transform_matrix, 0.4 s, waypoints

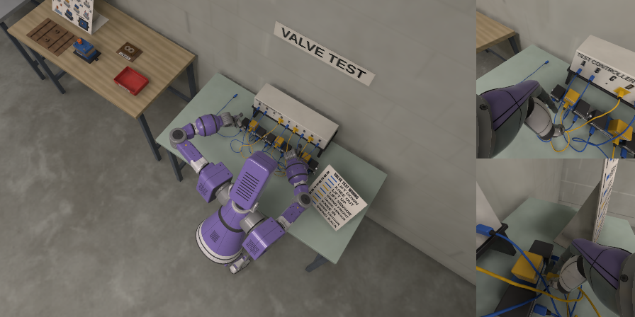R 585 46 111, 31 33 -89, 20 -94 -28, 1, tips 15 36 124, 17 59 125, 7 45 63, -10 44 55. L 421 423 244, 30 -54 -79, -38 -82 42, 15, tips 15 -26 124, 15 -68 126, 6 -44 74, -10 -40 66. Base. Camera -331 -358 2198, 28 30 -91, 77 -64 2
right matrix: 0.931 0.196 0.307 0.585 0.090 -0.940 0.329 0.046 0.353 -0.278 -0.893 0.111; gripper: 0.001; thumb: 0.015 0.036 0.124; index: 0.017 0.059 0.125; middle: 0.007 0.045 0.063; ring: -0.010 0.044 0.055
left matrix: 0.874 -0.382 0.302 0.421 -0.173 -0.824 -0.539 0.423 0.455 0.419 -0.786 0.244; gripper: 0.015; thumb: 0.015 -0.026 0.124; index: 0.015 -0.068 0.126; middle: 0.006 -0.044 0.074; ring: -0.010 -0.040 0.066
base: 0.000 0.000 0.000

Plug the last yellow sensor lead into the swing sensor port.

right matrix: 0.899 0.354 0.258 0.528 0.258 -0.904 0.340 0.062 0.354 -0.239 -0.904 0.117; gripper: 0.000; thumb: 0.018 0.058 0.116; index: 0.020 0.036 0.116; middle: 0.007 0.044 0.063
left thumb: 0.015 -0.026 0.125; index: 0.014 -0.067 0.125; middle: 0.006 -0.044 0.073
